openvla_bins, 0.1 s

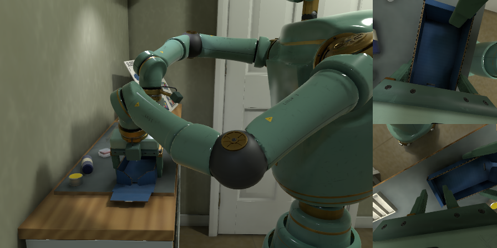R -102 48 873, -1 98 22, -23 21 -95, 39. L -122 122 776, -1 81 58, 100 2 -1, 95. Base. Camera 349, 1 -96 -26

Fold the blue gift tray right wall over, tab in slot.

127 128 127 126 136 130 106 128 128 128 128 128 128 205 128 128 128
